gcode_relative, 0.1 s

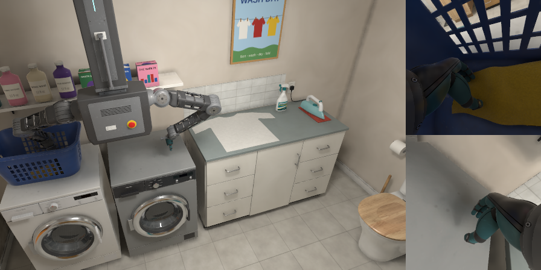R 269 -313 947, 1 -1 -100, 100 1 1, 54, tips 15 12 124, 21 81 125, 4 82 125, -13 82 122. L 391 480 885, 22 15 -96, 80 54 27, 61, tips 15 -9 124, 21 -85 125, 4 -85 125, -13 -85 121. Base. Camera -1373 -22 2166, 78 -26 -56, -33 -95 -1

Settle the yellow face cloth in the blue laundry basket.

T1 G91 G1 X0.0 Y0.0 Z0.0 A0.0 B0.0 C0.0 S54.8
T2 G91 G1 X3.0 Y7.3 Z1.0
